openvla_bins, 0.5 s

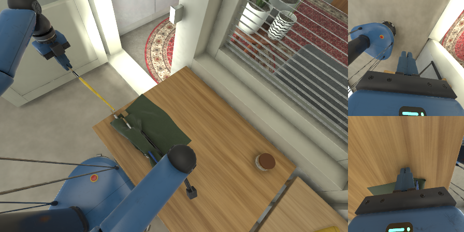R -7 199 640, -11 41 91, -76 55 -34, 2. L -426 -200 698, 1 51 86, 63 -67 39, 4. Base. Camera 679, 9 -43 -90

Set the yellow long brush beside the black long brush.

128 128 128 128 128 128 0 184 121 116 126 133 139 0 128 128 128
